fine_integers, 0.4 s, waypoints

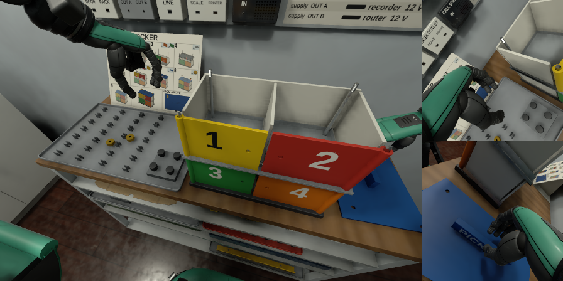R 557 -328 59, -1 1 -100, -16 99 1, 23, tips 15 30 123, 21 66 125, 4 69 125, -12 71 122, -28 72 109. L 439 267 276, 1 0 -100, -89 45 -1, 43, tips 15 -18 124, 24 -76 126, 6 -76 125, -10 -40 66, -22 -39 60. Base. Head 15 40. Camera 143 23 478, 64 20 -74, 26 -96 -4
55651,-32763,5937,2529,-31252,-112,2286,1532,2982,12342,2123,6638,12486,396,6897,12497,-1233,7062,12181,-2791,7235,10929,43858,26695,27580,-16469,26647,-175,4285,1484,-1809,12425,2383,-7581,12558,635,-7607,12541,-995,-4008,6607,-2150,-3907,6002,0,0,0,2688,6982

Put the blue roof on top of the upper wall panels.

55739,-32781,5470,2504,-31268,-61,3102,1510,2365,12383,2122,6960,12531,395,6983,12506,-1236,7055,12184,-2782,7219,10928,42083,35088,23953,-16037,27011,-77,4389,1499,-1778,12449,2381,-7569,12584,633,-7642,12569,-998,-4012,6612,-2122,-3929,5951,22,-9,-3,2684,6981
